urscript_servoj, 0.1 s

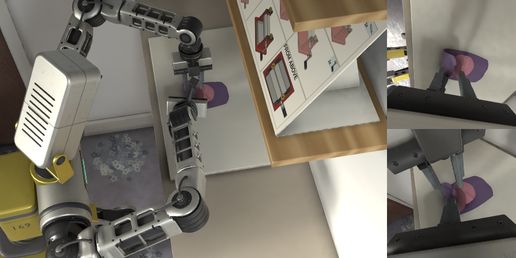R joints 105 1 -101 87 -95 30 -154, 443 231 889, 26 75 -60, 94 -33 0, 0. L joints -46 132 52 92 123 -83 -61, 460 263 906, -1 -12 -99, 100 -7 0, 34. Torso joints 231. Base. Camera 245 -801 2274, 11 55 -83, 97 -23 -3
servoj([1.8353, 0.0151, -1.7647, 1.5262, -1.6627, 0.5179, -2.6812]) # right
rq_move(255) # right
servoj([-0.8115, 2.3082, 0.9086, 1.6024, 2.1516, -1.4537, -1.0600]) # left
rq_move(176) # left
set_torso([0.231])
set_base([0.000, 0.000, 0.0000])

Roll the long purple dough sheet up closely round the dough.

rq_move(254) # right
servoj([-0.8095, 2.2858, 0.9128, 1.6077, 2.1677, -1.4557, -1.0702]) # left
rq_move(171) # left
set_base([0.000, 0.000, -0.0001])
